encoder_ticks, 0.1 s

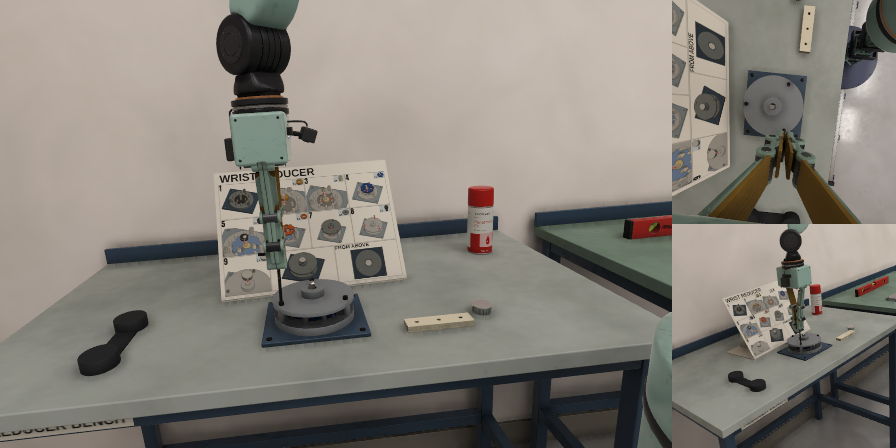R joints 45 30 119 0 30 -42, 482 -459 147, 0 0 -100, 4 100 0, 4. Torso joints 153. Base. Camera 428 221 367, -8 -97 -25, -99 9 -6
2564,2395,3405,2044,2391,1565,4,153,0,0,2048

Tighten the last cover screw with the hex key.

2564,2396,3405,2044,2391,1792,0,153,0,0,2048
